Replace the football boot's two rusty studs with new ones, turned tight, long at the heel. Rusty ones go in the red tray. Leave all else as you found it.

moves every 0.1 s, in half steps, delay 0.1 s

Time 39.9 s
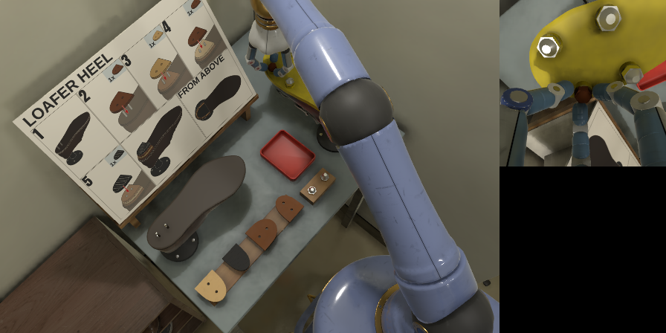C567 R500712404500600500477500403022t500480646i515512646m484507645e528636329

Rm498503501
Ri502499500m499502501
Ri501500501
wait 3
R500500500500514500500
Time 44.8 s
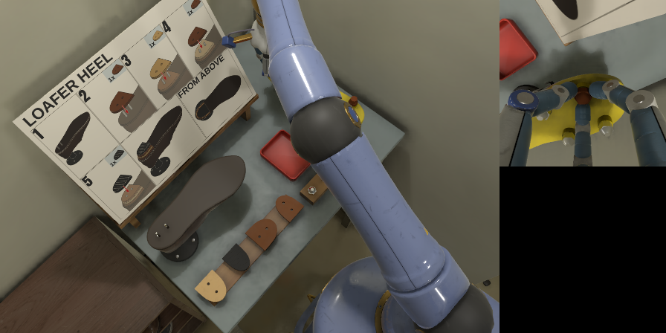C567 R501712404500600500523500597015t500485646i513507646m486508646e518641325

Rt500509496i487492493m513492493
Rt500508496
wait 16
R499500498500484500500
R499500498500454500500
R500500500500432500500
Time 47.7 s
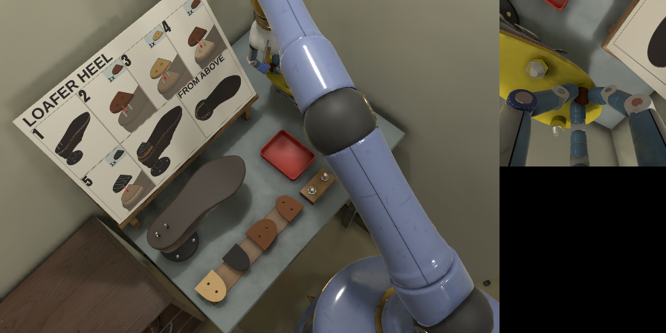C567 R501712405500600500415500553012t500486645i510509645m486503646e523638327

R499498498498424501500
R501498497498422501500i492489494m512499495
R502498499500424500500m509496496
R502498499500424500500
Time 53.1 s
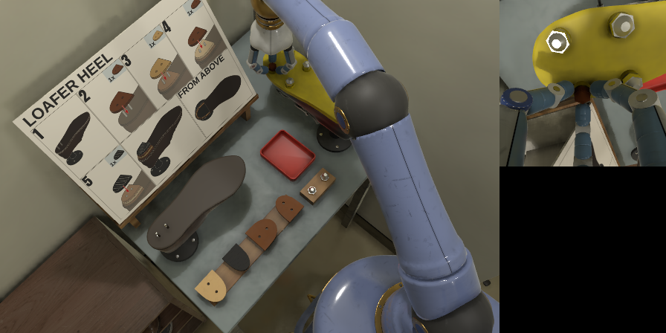C567 R500712404500600499494499400023t500480646i517510646m484510646e533635331

Rt500499501
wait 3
Rm499500500
hold
hold
R500500500500510500500
R500500500500534500500
R500500500500554500500
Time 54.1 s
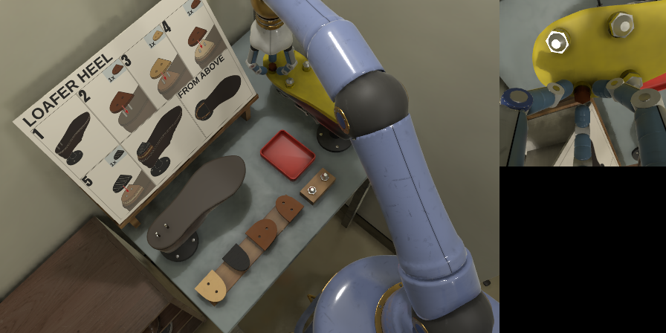C567 R500712404500600499489499401025t500479647i518510646m482510647e533635331

R500498500500562500500
R500498500500564500500
R498500501500564500500
R500500500500564500500
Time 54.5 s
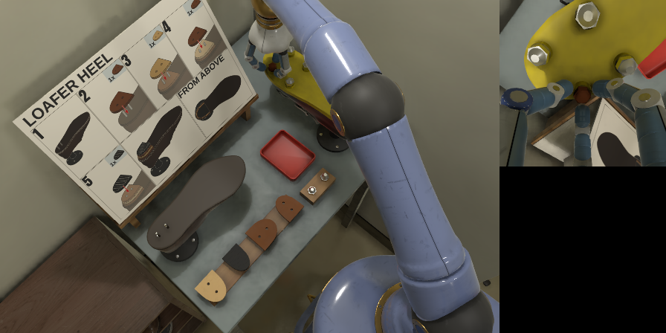C567 R500711404500600499447499415025t500479647i518510646m482510647e531636330

R500500500500564500500
R500500500500564500500
R500500500500562500500
R500500500500564500500
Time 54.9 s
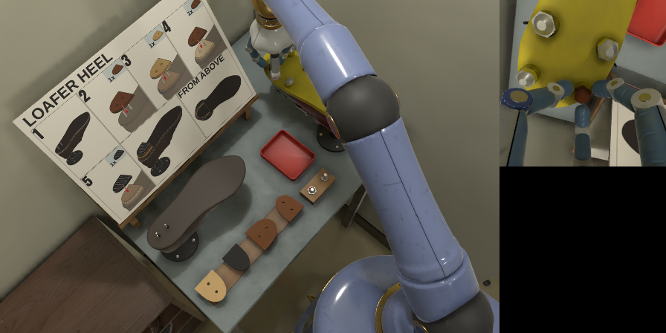C567 R500711405500600500418499443025t500479647i518510646m482510647e530636330

R502500499500564500500
R502500499499564498500
R500500500500564500500
R500500500500564500500
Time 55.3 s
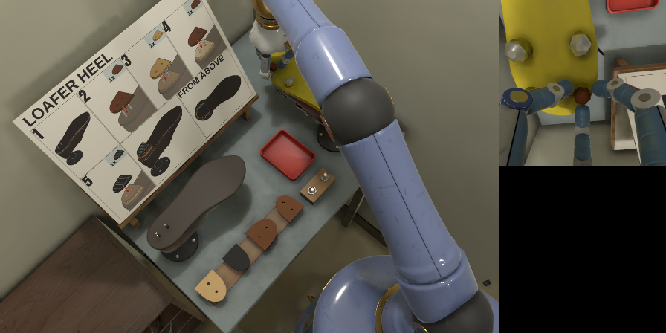C567 R501712405500600500400500492025t500479647i518510646m482510647e528636329

R500498500500564500500
R500500500500564500500
R500500500500564500500
R500500500500564500500
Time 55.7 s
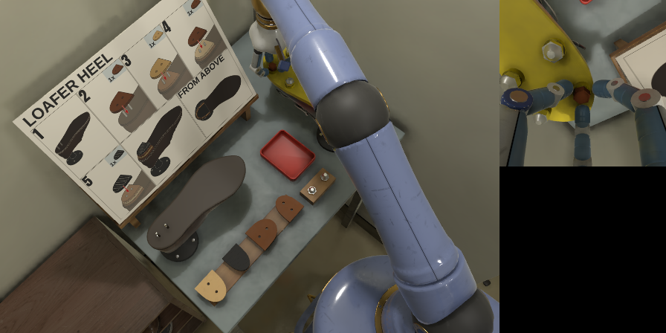C567 R501712405500600500405500532025t500479647i518510646m482510647e526636328

R500498500500562500500
R500498500500562500500
R500500500500564500500
R500500500500564500500
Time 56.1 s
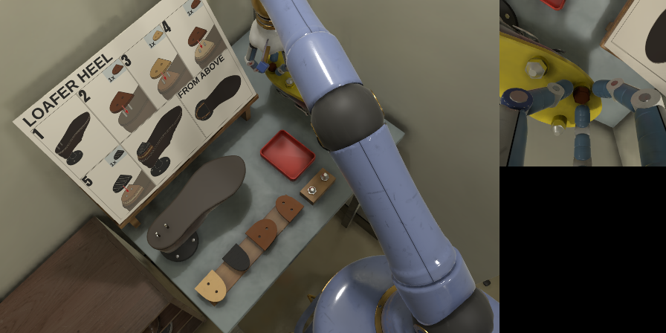C567 R501711405500600500434500575025t500479647i518510646m482510647e524637327

R500500500500564500500
R500500500500564500500
R500500500500564500500
R500500500500564500500
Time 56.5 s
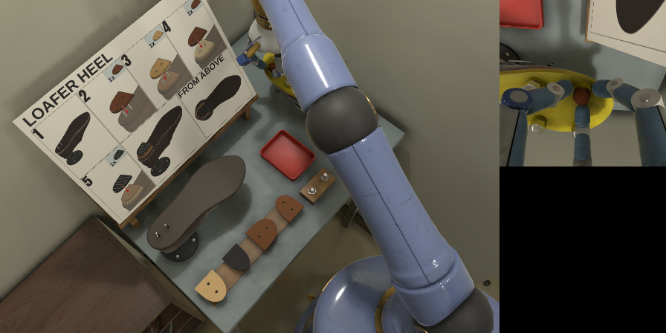C567 R501712405500600500474500597025t500479647i518510646m482510647e523638327

R502500499500554500500
R500500500500530500500
R500498500
hold
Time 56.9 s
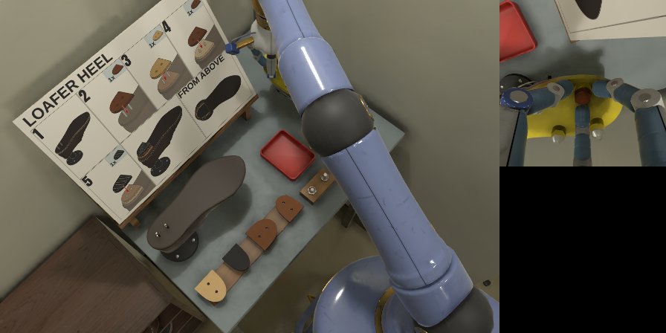C567 R501712404500600500506500600025t500479647i518510646m482510647e522638326

hold
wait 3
Rt500505500i497498501m504498500
Rt500506500
Rt500506500i496498500m504498500
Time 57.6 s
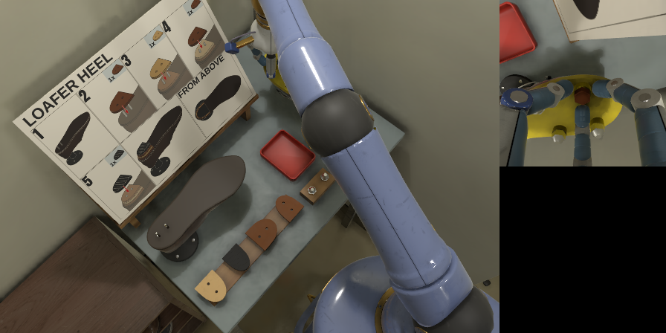C567 R501711404500600500505500600022t500482647i517510647m483509647e522638326

Rt500506500i495497500m505498500
Rt500501500i495497500m504498500
R500500500t500500499i495497500m501500500
Rt500504498i498498498m503498498
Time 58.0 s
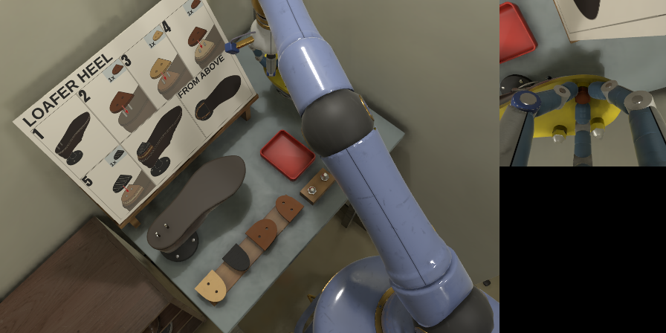C567 R501711404500600500505500600015t500485647i512507648m486508647e522638326

Rt500508497i493496496m507496496
Rt500511496i491495494m510494495
hold
Rt500509496
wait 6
R500500500
hold
hold
hold
hold
hold
R500500500500490500500
R500500500500464500500
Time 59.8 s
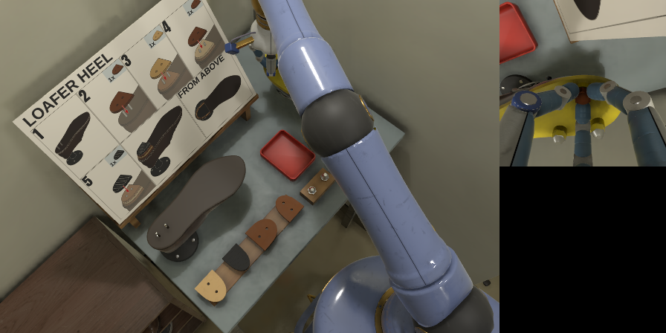C567 R501712404500600500505500600012t500487647i512507646m487508647e522638326

R500500500501440502500
R500500500501432502500i492493495m511495495
R501500502500430500500t500510495i491493494m512494494
R501498502500428500500t500511495i489492494m514494493
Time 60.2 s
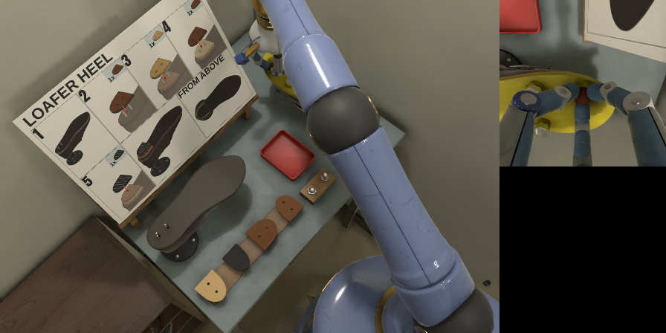C567 R501712404499600500458500591012t500487647i511507646m487507647e524637327

R500498500500430500500i488492493
R500498500500430500500i489492493
R501500502500430500500
R501500502500430500500
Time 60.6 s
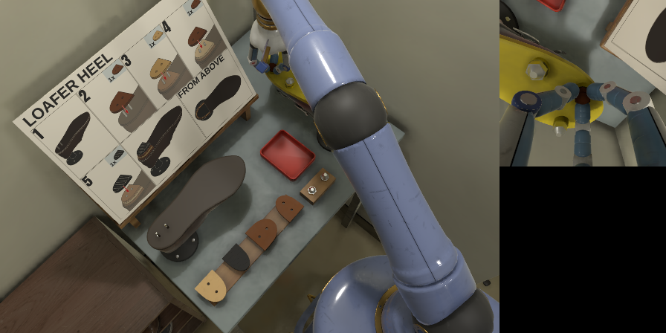C567 R501711404500600500419500558012t500487647i511507646m487507647e526636328

R500498500500430500500
R500498500500430500500
R500500500500430500500
R500500500500428500500
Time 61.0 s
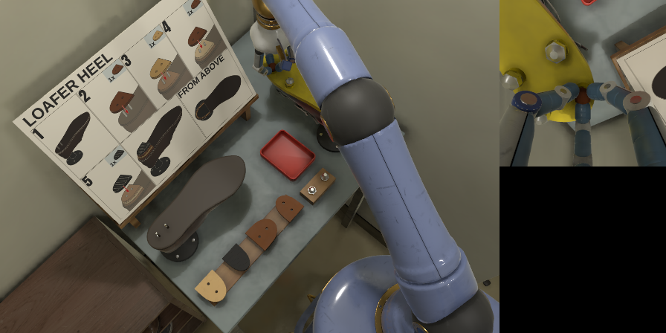C567 R501711405500600500401500511012t500487647i512507646m487508647e529636329

R500498500500428500500
R500498500500440500500
R500498500500468500500
R500498500500490500500t500510495i490493494m511494494
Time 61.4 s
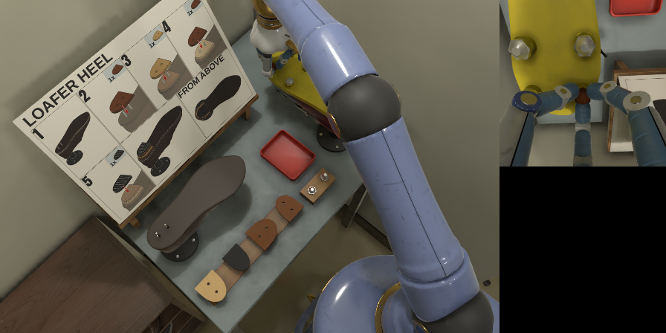C567 R501711405500600500404500472012t500487647i512507646m487508647e531635330

Rt500508496i492494495m509495495
hold
Rt500510496i491493495m511495495
Rt500509496i492494495m510495495
hold
R500498500
R500496500
hold
Rt500510495i490493494m511494494
R500494500t500511494i488492493m513493493
hold
R500500500
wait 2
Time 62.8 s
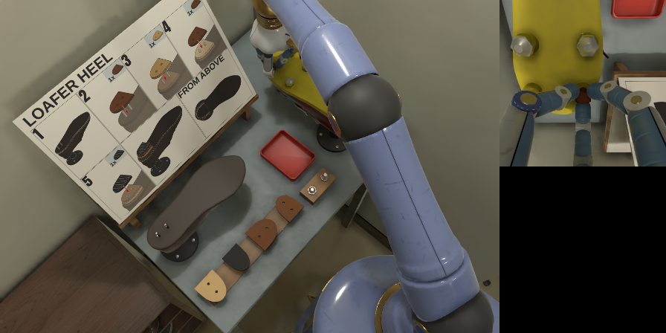C567 R501711405500600500404500471013t500486647i512508647m487508647e531636330

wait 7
Rt500508496i491495495m509494495
hold
hold
hold
hold
hold
hold
Rt500505498i495497497m505497497
Rt500501500i499500500m501500500
Rt500499500i501500500m499500500
Rt500498500i501501500m499501500
Rt500498500i502501500m498501500
Rt500497500i502501500m498501500
Rt500494500i505502500m496502500
Ri504502500
hold
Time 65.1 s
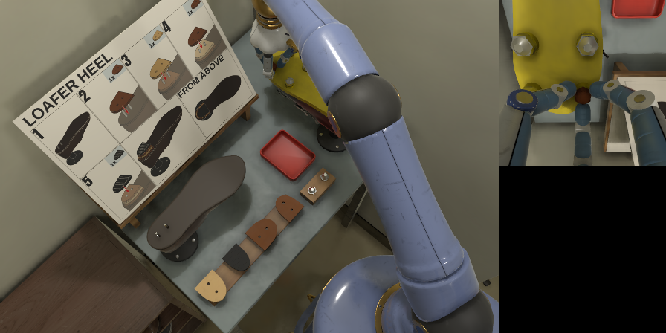C567 R501711405500600500404500471022t500481647i516510647m483510647e531636330

Rm499500500
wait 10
Rt500507500i495497500m505497500
hold
Rt500507500i495497500m505497500
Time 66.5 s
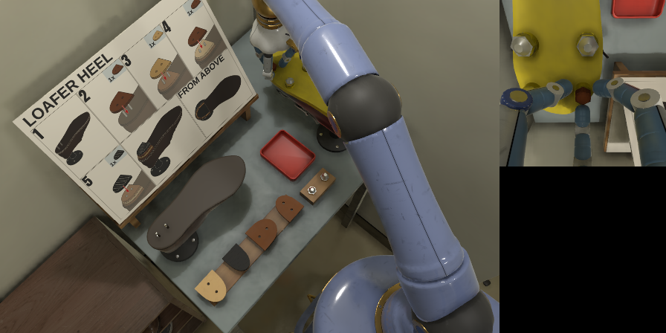C567 R501711405500600500404500471022t500481647i517510647m483509647e531636330

Rt500507499i495497499m506497499
Rt500505499i495497499m501499499
Rt500503499i498498499m503498499
Rt500506497i494496496m507496496
Ri493495496m509495496
hold
Rt500506497
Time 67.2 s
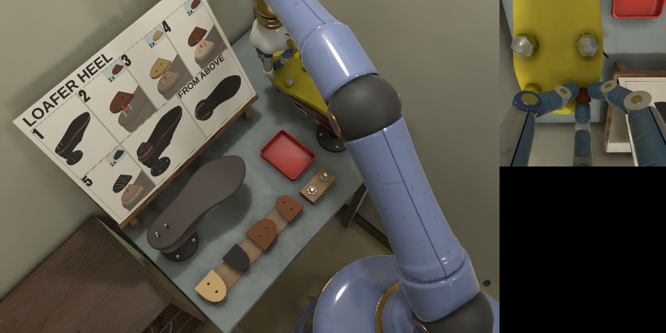C567 R501711405500600500404500471013t500487647i513507647m487508647e531636330

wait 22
R499498498500494500500
R499498498500482500500
R500498500500472500500
R502498499500468500500
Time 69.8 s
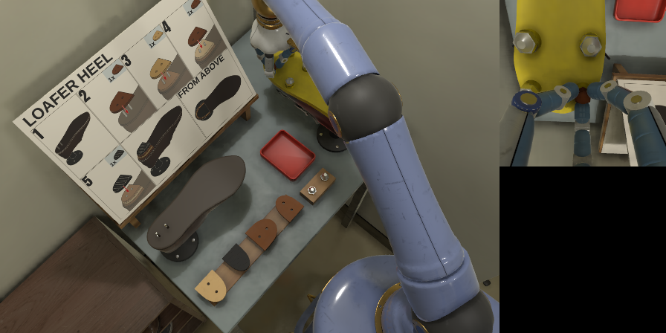C567 R501711405500600500407500463013t500486647i512507647m487507647e531635330

R502498499500468500500
R500498500500468500500
R500498500500468500500
R500498500500468500500
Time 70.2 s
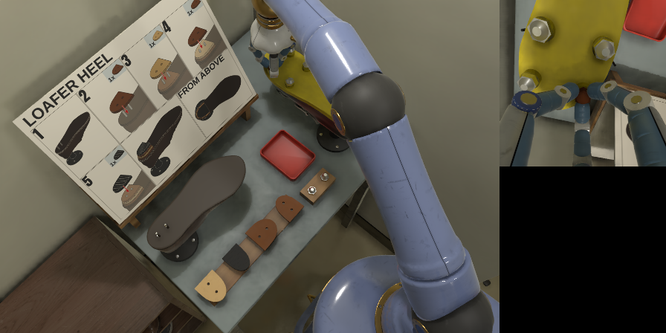C567 R501711405500600500420500440013t500486647i512507647m486507647e532635331

R500498500500468500500
R502500499500468500500
R501500497500468500500
R499498498500468500500
